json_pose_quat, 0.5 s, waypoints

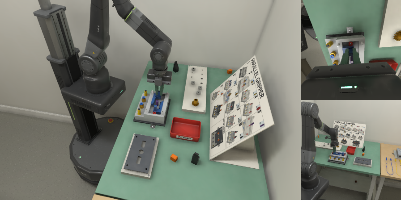R 453 -2 84, 0 0 -100, 97 25 0, 11. Base. Camera 773 -735 774, -33 65 -68, 89 45 -1
{"arm": {"position": [0.453, -0.002, 0.084], "rotation": [0.002, -0.613, -0.790, 0.000], "gripper": 0.011}, "base": [0.000, 0.000, 0.000]}

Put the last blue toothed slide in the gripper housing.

{"arm": {"position": [0.453, -0.003, 0.072], "gripper": 0.000}}
